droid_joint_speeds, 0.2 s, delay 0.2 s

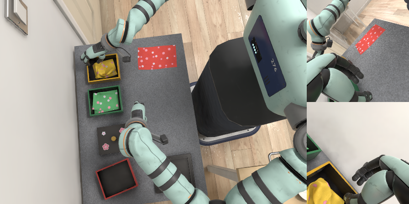R joints 36 42 -33 99 29 -65 67, 603 -222 64, 31 2 -95, 95 3 31, 26, tips 13 20 104, 18 58 105, 3 59 105. L joints 63 41 -51 98 112 -81 -15, 466 37 123, 0 0 -100, 11 99 0, 26, tips 13 -20 104, 18 -59 105, 3 -59 105. Torso joints 212. Base. Camera 440 169 918, -3 -21 -98, -97 23 -2

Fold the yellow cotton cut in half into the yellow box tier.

[-0.14, -0.05, -0.01, -0.10, -0.45, 0.45, -0.02, 0.73, 0.000, 0.000, 0.000, 0.000, -0.005, 0.001, 0.000, 0.000, 0.000, 0.00, 0.00, 0.00, 0.00, 0.00, 0.00, 0.00, 0.68, 0.000, 0.000, 0.000, 0.000, 0.000, 0.000, 0.000, 0.000, 0.000, 0.000, 0.000, 0.000, 0.00]
